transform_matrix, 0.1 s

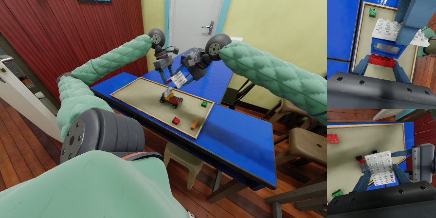R 476 449 949, -24 60 -76, -28 71 64, 63. L 468 532 910, 16 -33 -93, -95 -32 -5, 63. Camera 106 75 1217, 42 60 -68, 82 -58 0
right matrix: -0.931 -0.276 -0.238 0.476 -0.365 0.713 0.599 0.449 0.005 0.644 -0.765 0.949; gripper: 0.063
left matrix: 0.283 -0.946 0.158 0.468 -0.887 -0.321 -0.333 0.532 0.366 -0.047 -0.930 0.910; gripper: 0.063

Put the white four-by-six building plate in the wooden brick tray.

right gripper: 0.053
left matrix: 0.299 -0.944 0.141 0.467 -0.894 -0.329 -0.303 0.551 0.332 -0.036 -0.942 0.905; gripper: 0.056
